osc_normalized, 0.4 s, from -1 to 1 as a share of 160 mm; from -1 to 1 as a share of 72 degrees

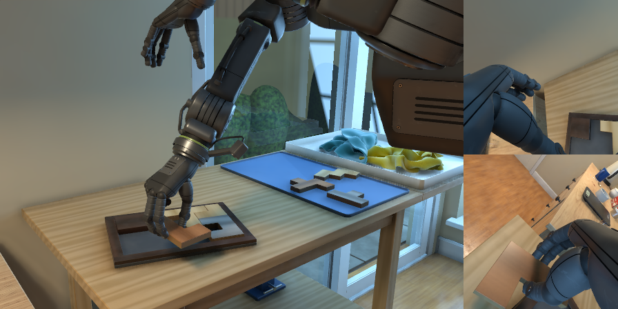R 432 102 889, 0 0 -100, 25 97 0, 26, tips 12 19 104, 20 58 105, 5 58 105, -8 35 47, -18 35 43. L 511 -29 1145, 0 1 -100, -100 0 0, 81, tips 13 10 103, 18 -89 104, 3 -90 105, -11 -90 102, -24 -88 86. Base. Camera 10 628 1204, 49 -83 -27, -86 -51 1

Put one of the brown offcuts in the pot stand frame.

[0.004, 0.016, -0.004, -0.002, 0.001, 0.000, 0.72, 0.000, 0.000, 0.000, 0.000, 0.000, 0.000, 0.000, 0.000, 0.000, 0.000, 0.000, 0.000, 0.000, 0.000, 0.000, 0.006, 0.021, -0.002, 0.000, 0.000, 0.000, -1.00, 0.000, 0.000, 0.000, 0.000, 0.000, 0.000, 0.000, 0.000, 0.000, 0.000, 0.000, 0.000, 0.000, 0.000, 0.000, 0.219, 0.528, -0.149]
